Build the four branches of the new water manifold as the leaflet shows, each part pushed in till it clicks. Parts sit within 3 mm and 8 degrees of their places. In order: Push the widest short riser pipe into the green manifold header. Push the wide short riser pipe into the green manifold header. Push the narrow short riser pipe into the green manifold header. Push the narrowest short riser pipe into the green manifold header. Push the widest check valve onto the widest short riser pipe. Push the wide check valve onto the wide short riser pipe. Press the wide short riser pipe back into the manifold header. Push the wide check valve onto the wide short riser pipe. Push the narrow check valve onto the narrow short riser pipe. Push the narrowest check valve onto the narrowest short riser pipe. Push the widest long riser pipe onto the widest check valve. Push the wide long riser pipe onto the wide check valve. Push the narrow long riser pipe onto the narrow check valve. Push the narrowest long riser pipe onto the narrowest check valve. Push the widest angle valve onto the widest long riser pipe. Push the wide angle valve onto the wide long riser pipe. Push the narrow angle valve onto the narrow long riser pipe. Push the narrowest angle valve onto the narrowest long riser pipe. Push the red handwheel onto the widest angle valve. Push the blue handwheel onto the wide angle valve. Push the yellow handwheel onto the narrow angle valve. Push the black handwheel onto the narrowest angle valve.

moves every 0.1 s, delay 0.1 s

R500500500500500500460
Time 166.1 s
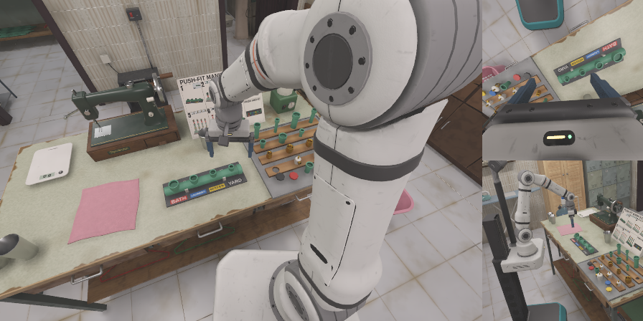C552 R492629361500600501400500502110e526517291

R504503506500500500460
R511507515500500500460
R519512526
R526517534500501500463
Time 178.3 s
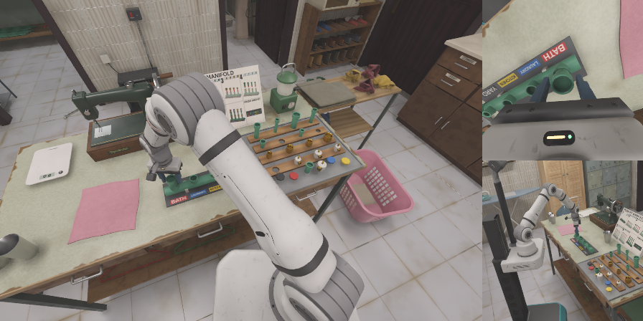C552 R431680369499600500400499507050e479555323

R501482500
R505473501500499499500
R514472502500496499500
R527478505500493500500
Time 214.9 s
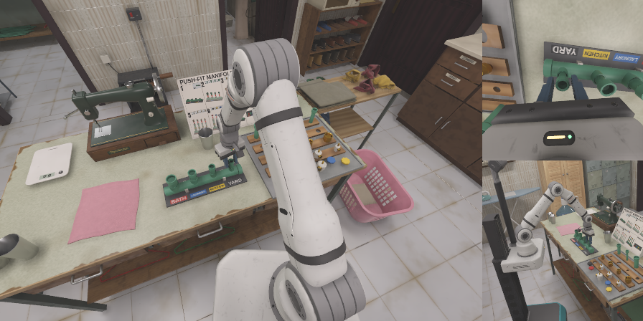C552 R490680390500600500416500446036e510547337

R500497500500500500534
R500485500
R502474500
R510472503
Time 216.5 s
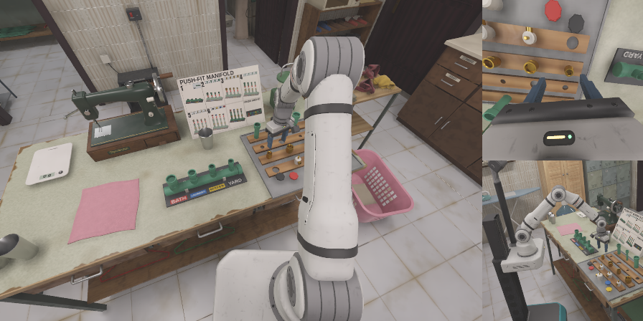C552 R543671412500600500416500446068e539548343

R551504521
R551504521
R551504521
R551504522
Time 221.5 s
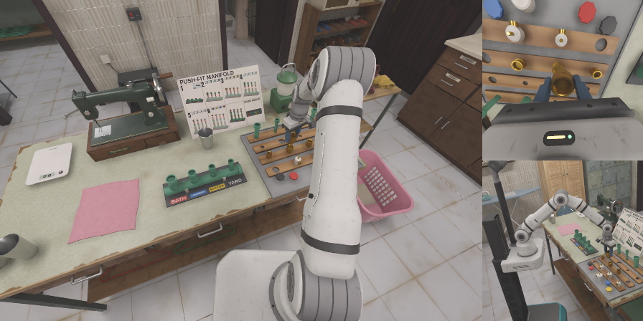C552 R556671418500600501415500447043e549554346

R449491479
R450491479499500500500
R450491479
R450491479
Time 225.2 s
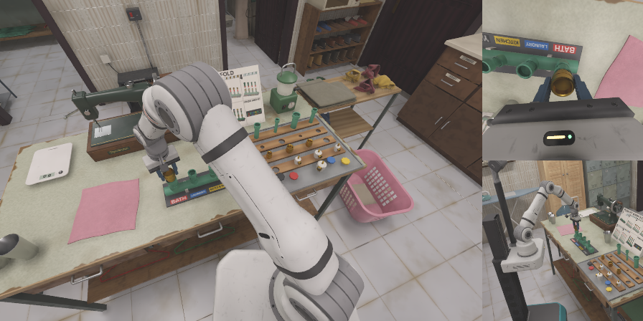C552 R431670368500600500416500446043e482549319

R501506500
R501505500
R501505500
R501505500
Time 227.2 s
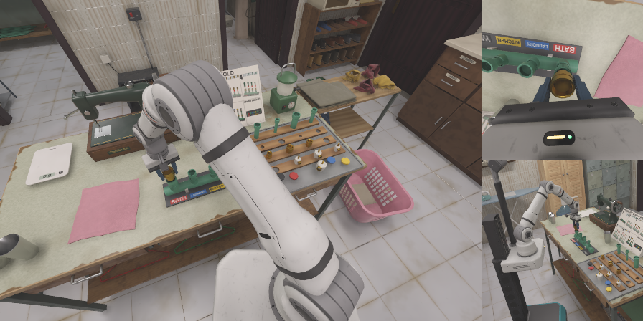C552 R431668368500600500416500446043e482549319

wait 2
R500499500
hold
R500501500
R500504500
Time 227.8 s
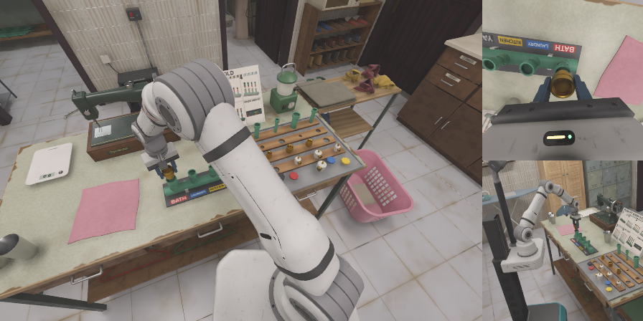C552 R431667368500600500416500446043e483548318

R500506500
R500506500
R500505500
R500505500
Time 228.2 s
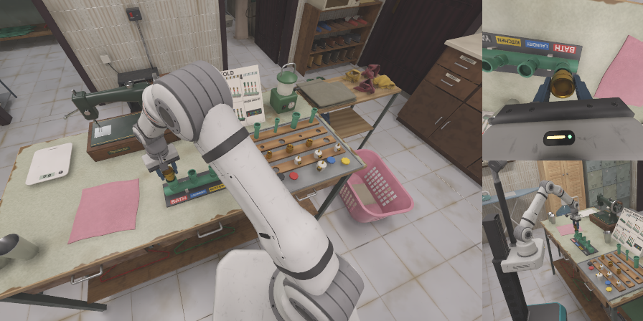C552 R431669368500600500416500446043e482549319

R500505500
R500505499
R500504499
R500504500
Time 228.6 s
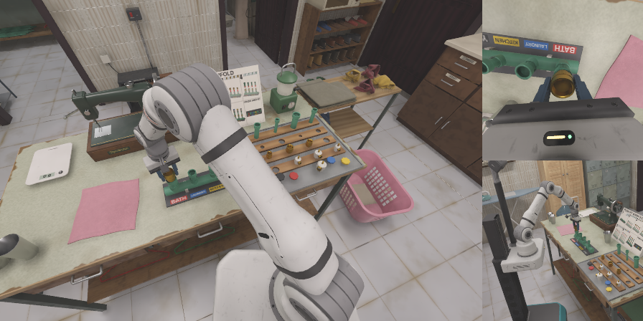C552 R431671368500600500416500446043e481550320

R500505500
R500505500
R500505500
R500505500
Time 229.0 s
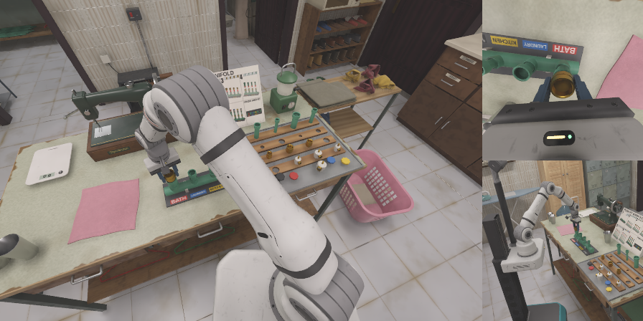C552 R431674368500600500416500446043e481551320

R500505500
R501507500
R501509500
R501511500
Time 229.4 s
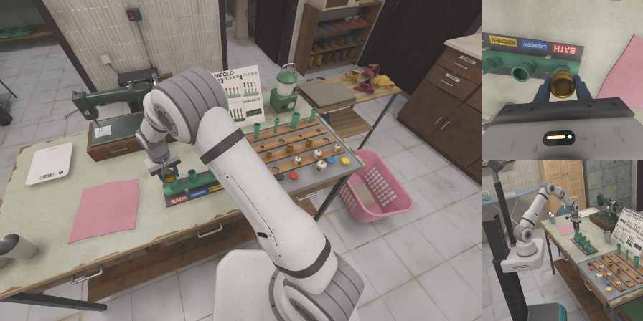C552 R430674369500600500416500446043e480552321

R501513500
R500499500
hold
hold
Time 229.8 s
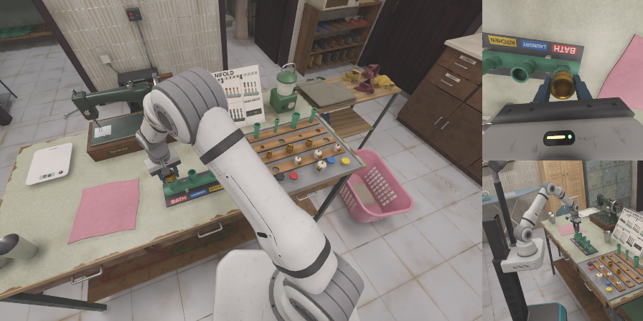C552 R431675368500600500416500446043e480552321

hold
hold
hold
hold
R501497500
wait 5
R501499500
hold
hold
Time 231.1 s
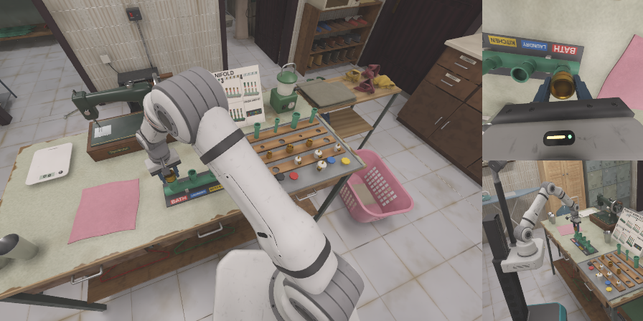C552 R431675368500600500416500446043e480552321

hold
R500499500
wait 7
R500500500500500500515
R500500500500500500510
hold
hold
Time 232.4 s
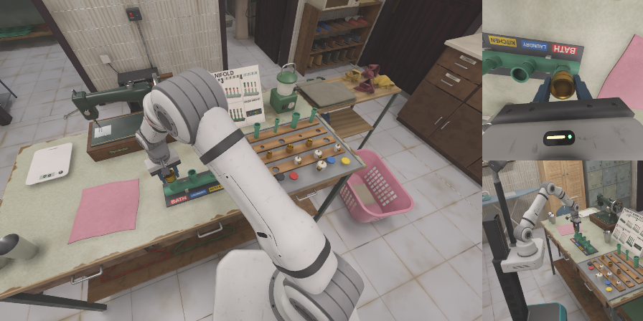C552 R431675368500600500416500446048e480552321

R500498499500500500508
R501487499
R502475500
R507467502
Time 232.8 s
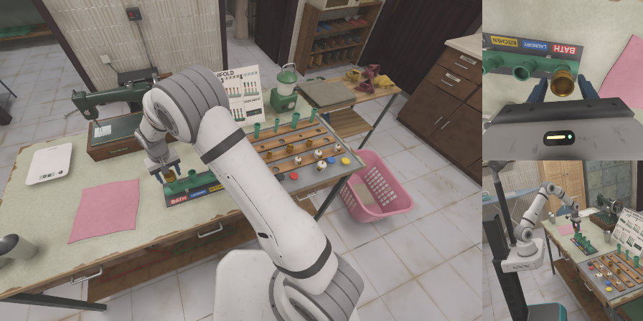C552 R431671368500600500416500446061e481551320

R515467505
R528474512
R541483517
R548492520
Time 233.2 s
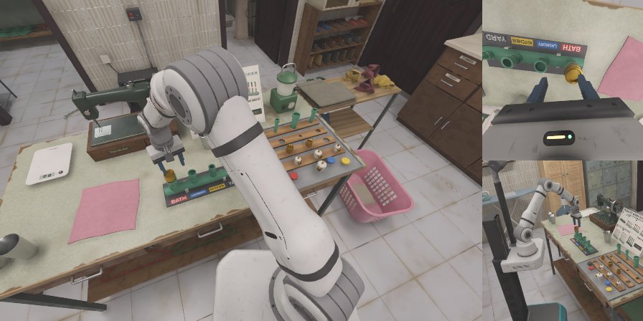C552 R439660372500600500416500446061e488543318

R550498521
R551502521
R552504521
R551506520
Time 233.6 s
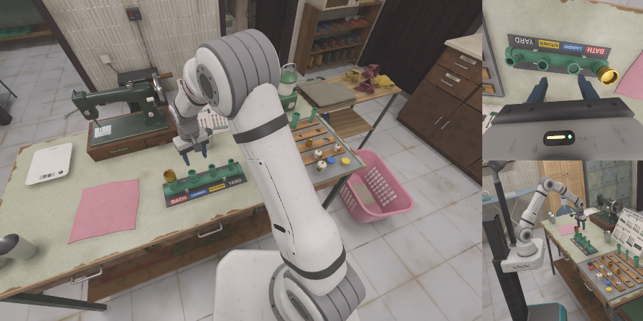C552 R460659380500600500416500446061e499539321

R551508520
R550508521
R551508521
R551508521
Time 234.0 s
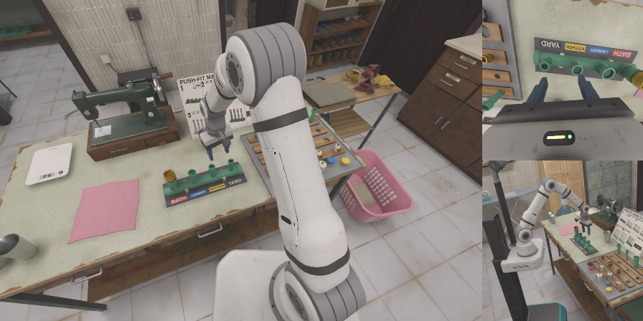C552 R481662389500600500416500446061e509538326

R551509521
R550509521
R550509521500501499500
R550508521
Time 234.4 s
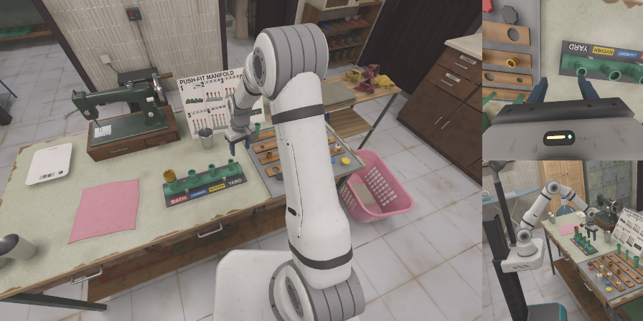C552 R503666397500600500416500446061e518540332

R551508520
R551508521
R551508521
R550509521
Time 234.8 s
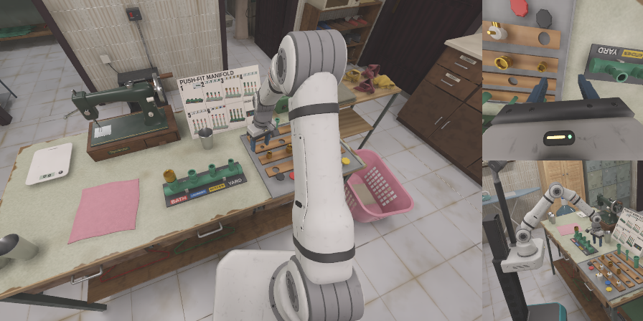C552 R524669406500600500415500447061e529544339

R550509521
R550510521
R550511520
R547514519
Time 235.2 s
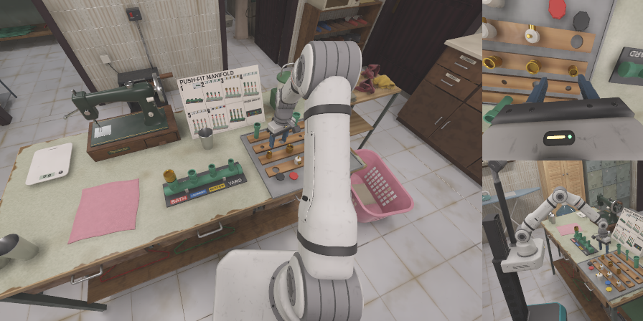C552 R545673414500600500415500447061e540550345

R542517517
R529519512
R516519507
R506512503
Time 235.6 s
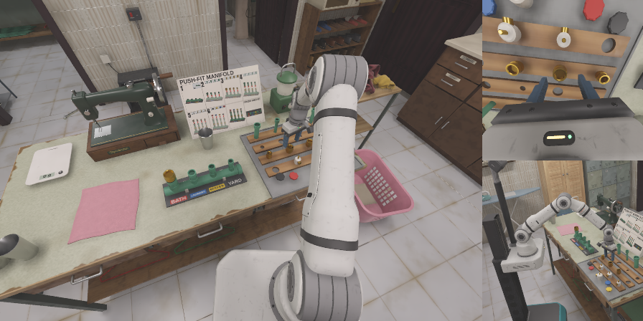C552 R560681420500600499415500447061e549559350

hold
R500500500
hold
R499501500
R499507501500500501500
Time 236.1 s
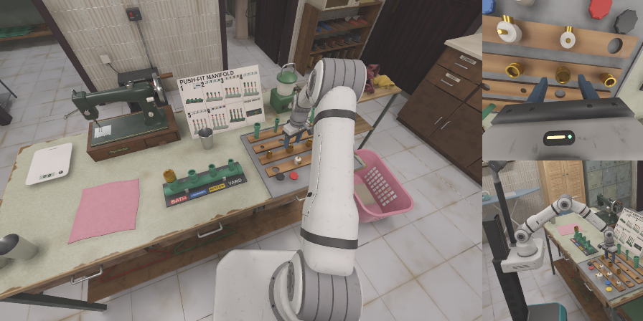C552 R561683421501600500415501447061e550562352

R498515502
R499519502
R499520501
R499518500
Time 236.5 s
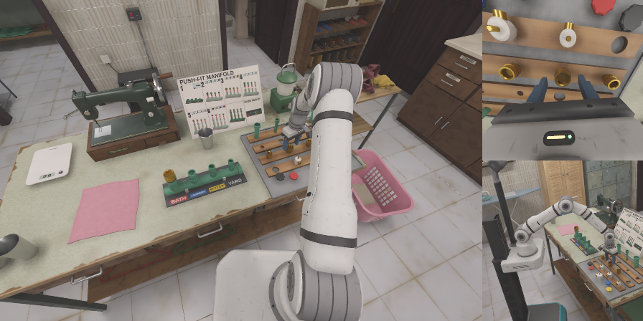C552 R561688421500600500415500447061e550565354

R500516500
R500510500
hold
hold
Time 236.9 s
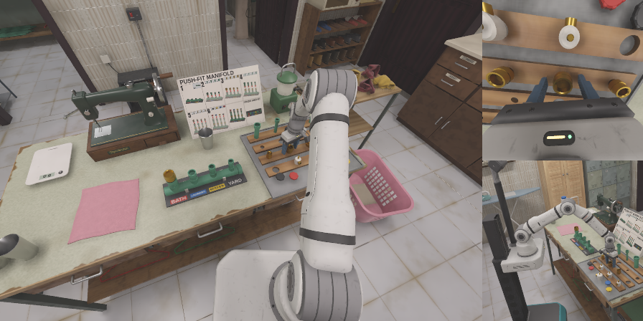C552 R560695421500600500415500447061e551570356

R500500500500500500465
hold
hold
hold
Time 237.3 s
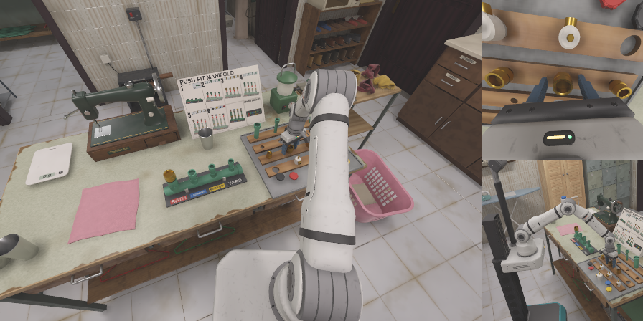C552 R560695421500600500415500447060e551570356

hold
hold
hold
hold
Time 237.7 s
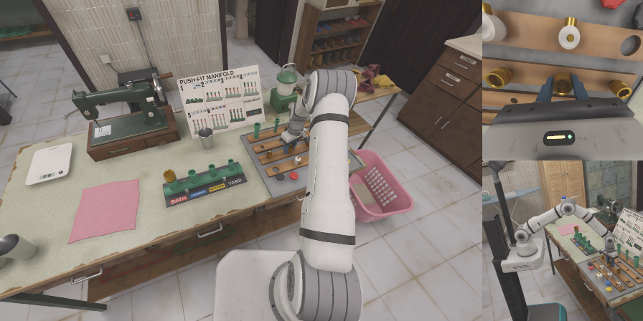C552 R560695421500600500415500447036e551570356

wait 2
R500486500
R499473499
R492465496501500500500
R481466491
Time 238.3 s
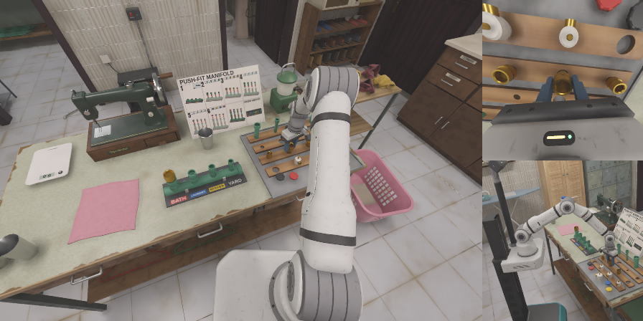C552 R560690421500600500415500447036e550566354

R467470486
R457475481
R451480478
R449482478
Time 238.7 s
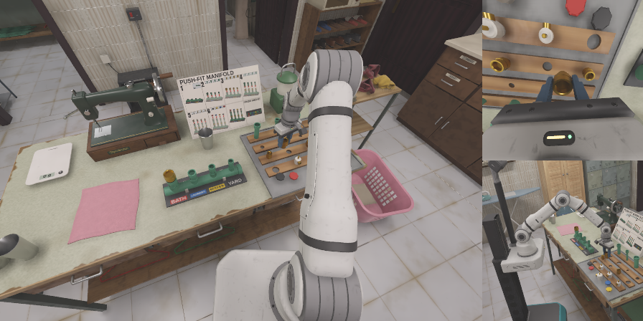C552 R548678416500600501415501447036e543555348

R449484478
R449485477
R448485477
R448485478
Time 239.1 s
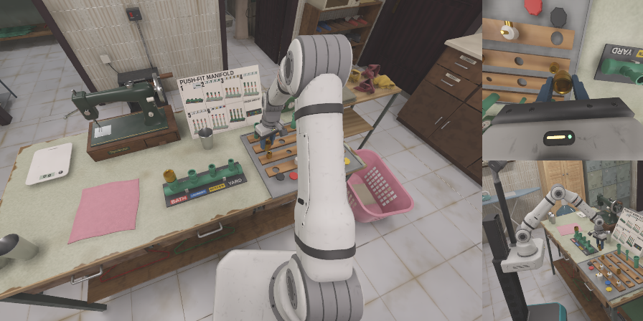C552 R527671407500600501415501447036e532546340

R448485478
R449485478
R449485478
R449485477
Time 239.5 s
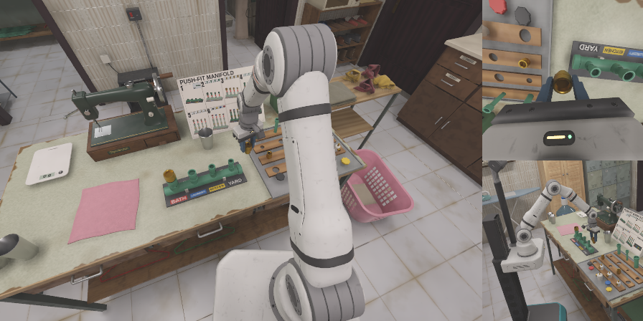C552 R505665398500600501415501447036e521540333

R449486477
R448486478
R448488478
R448489478
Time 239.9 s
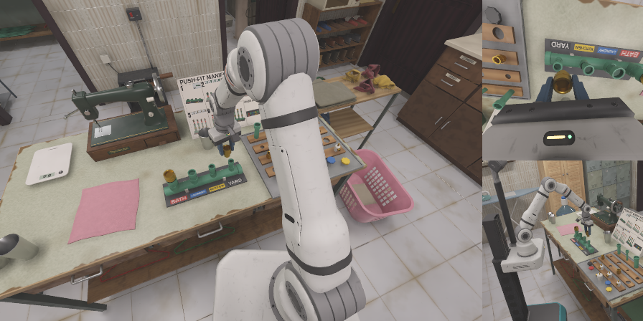C552 R484659389500600501415500447036e511537326

R447492478
R448497478
R454506481
R463514484
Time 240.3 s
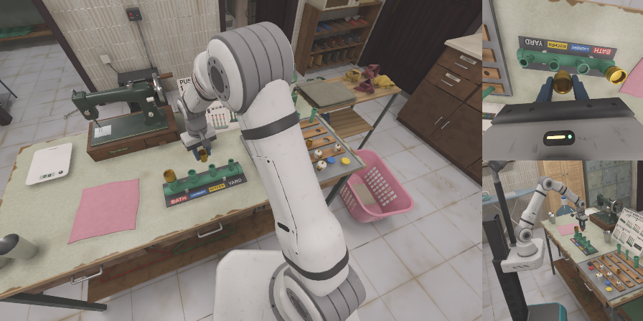C552 R462656380500600501415500447036e502537320

R477520490
R489521496
R497514499
R500505500
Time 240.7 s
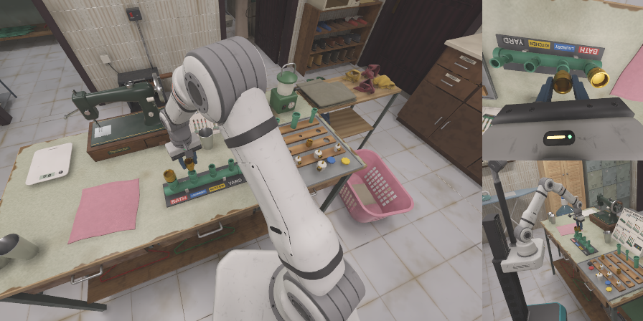C552 R451663376500600500415500447036e494541321

hold
hold
R500500500499500499500
R500501499495500497500
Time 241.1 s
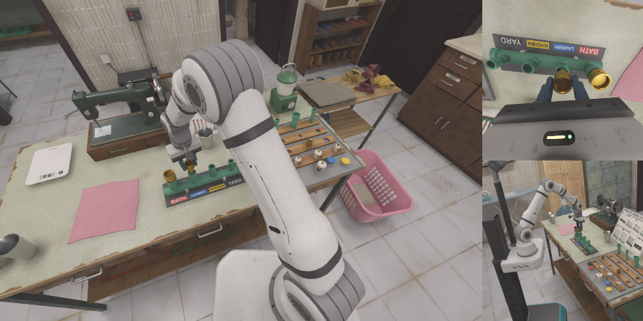C552 R450665376499600501415500447036e494542321

R500501499491500494500
R501501500489500493500
R501502500489499493500
R501503499489499493500
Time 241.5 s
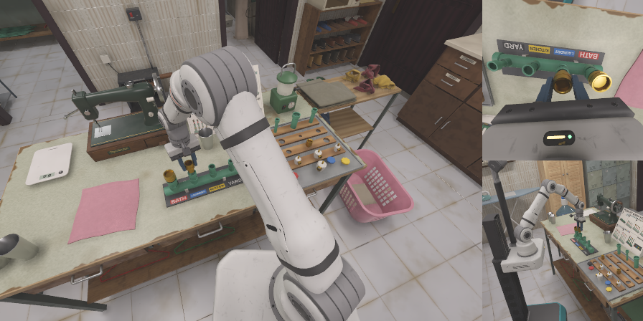C552 R451665375506599490415500447036e491546325

R500503498488500492500
R500503499488500492500
R501503499489500493500
R501503499489500493500
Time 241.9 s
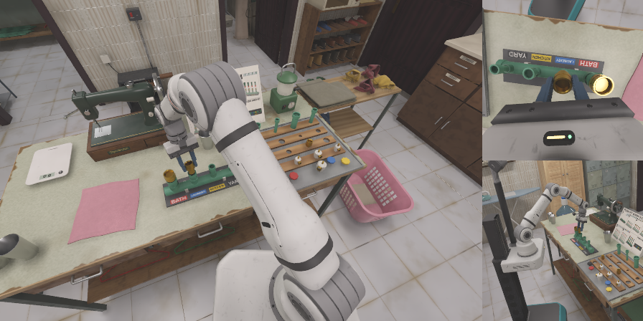C552 R451667375517595474416500446036e487555331

R501503499489500493500
R500504500493500495500
R500505500
R500504499
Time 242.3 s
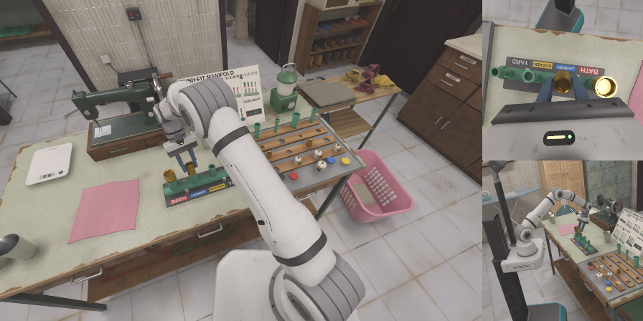C552 R451668375525589461416500446036e484564335

R500504500
R500505500
R500507500
R500509500
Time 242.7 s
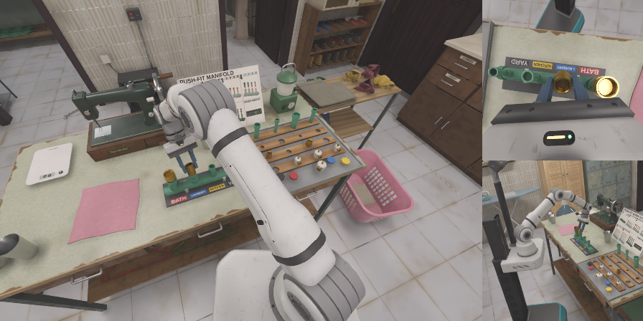C552 R451669375525588460416500446036e483566336

R501511500
R501512499
R502513498
R502514497
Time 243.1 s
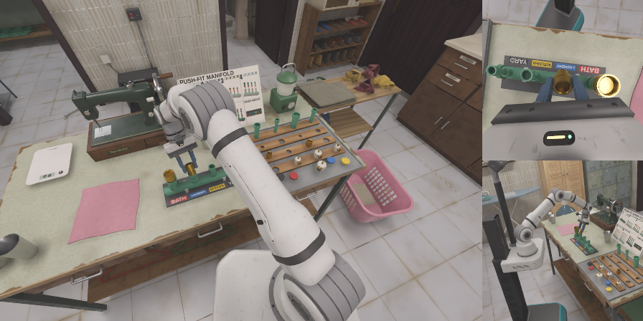C552 R451671376525589461415500447037e483567337

R503513496
R500499500500500500500
hold
hold
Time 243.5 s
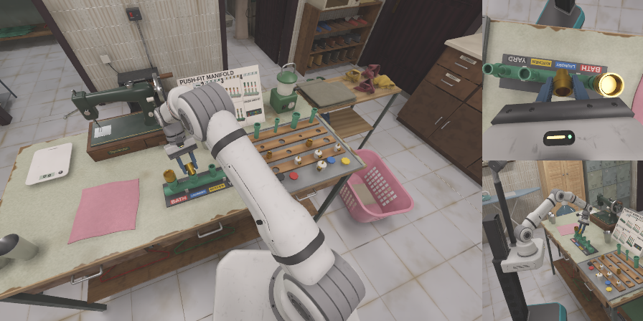C552 R450672376525589461416501446036e483568337

hold
hold
hold
R500493500
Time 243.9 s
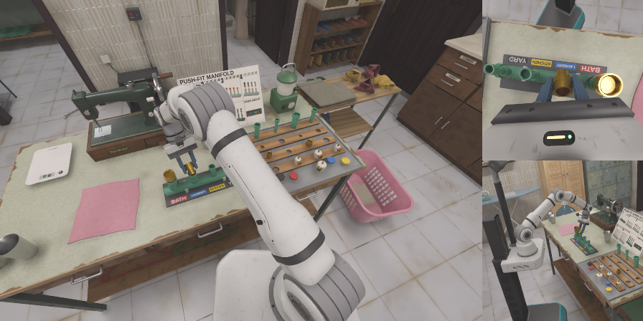C552 R451672376525589461416501446036e483567337

R500487500
R500484500
R501487499
R500492500
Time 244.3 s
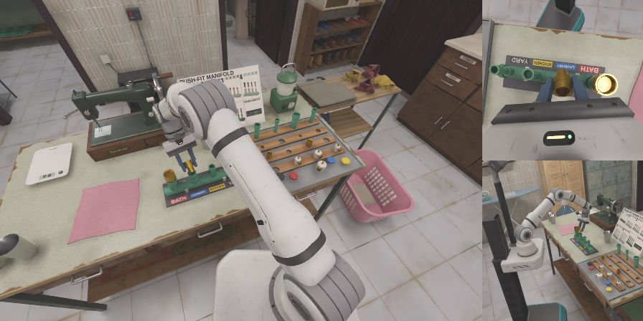C552 R450668376525589461416501446036e484565336

hold
hold
hold
R501500499499500500500
R502502497
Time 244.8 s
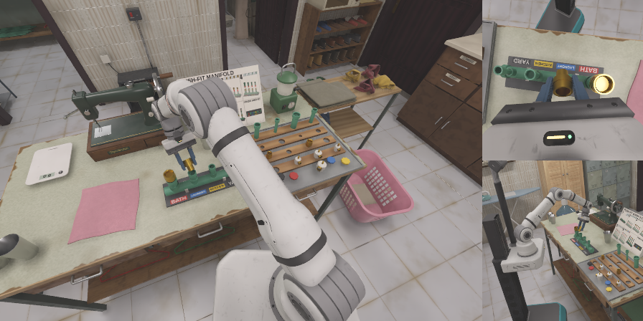C552 R450666376525589461416501446036e484564335

R502503496498500500500
R502503495
R502503496498500499500
R502504497
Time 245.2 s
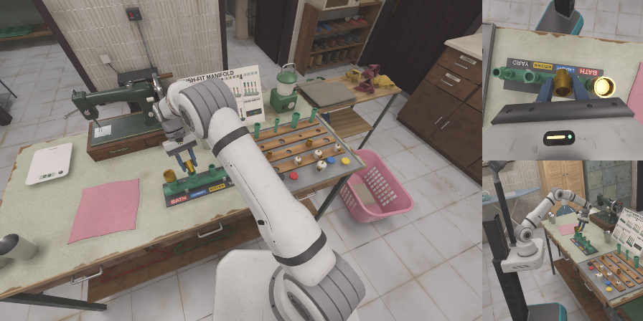C552 R451667374525588459416499446036e484564336

R501505498
R500505499
R500504500
R500505500
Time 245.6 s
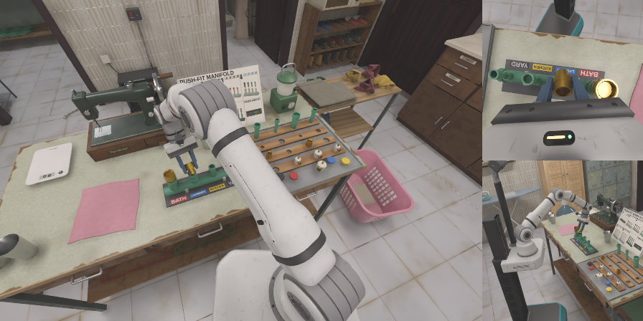C552 R452669373526587458416500446036e484566336

R500505500
R500505500
R500505500
R500506500
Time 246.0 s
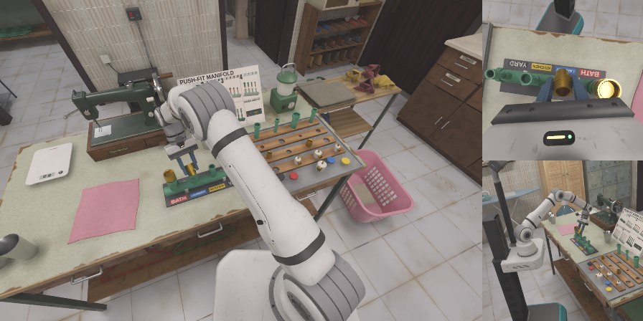C552 R452671373526587458416500446036e483567337

R500508500
R500510499
R501511498
R502511497
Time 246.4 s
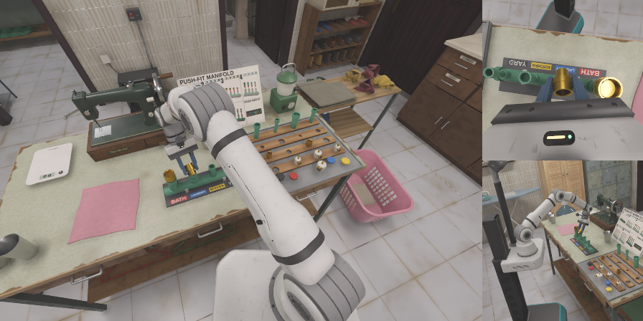C552 R451672374526587458416499446036e483568337

R500508499
R501509499
R501509499
R501511499
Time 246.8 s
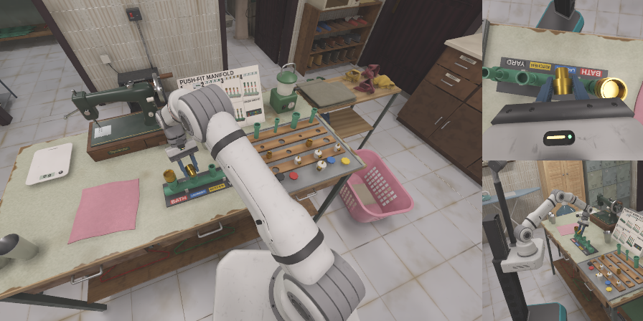C552 R451674374526587458416499446037e482569338

R501513499
R501513499
hold
hold
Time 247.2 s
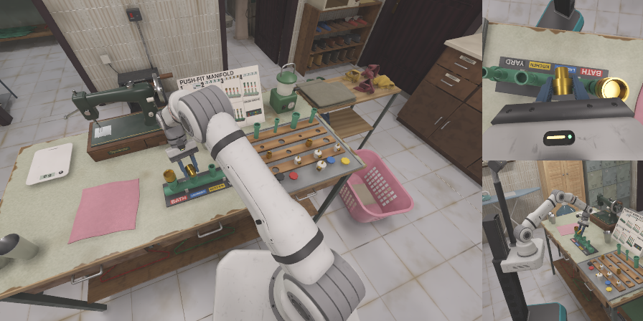C552 R451675374526587458416499446037e482570339

hold
hold
R500500501
hold
hold
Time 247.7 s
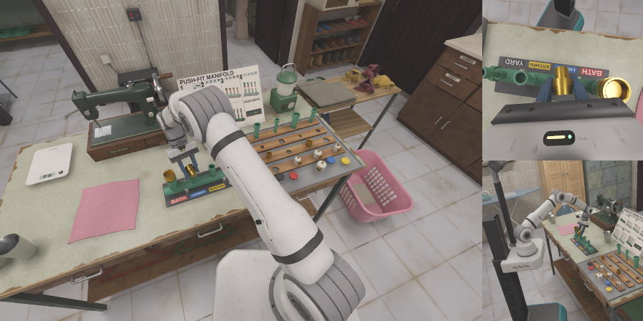C552 R451676374526587458416499446036e482570338

hold
R500500500
hold
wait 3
R500500500500500500514
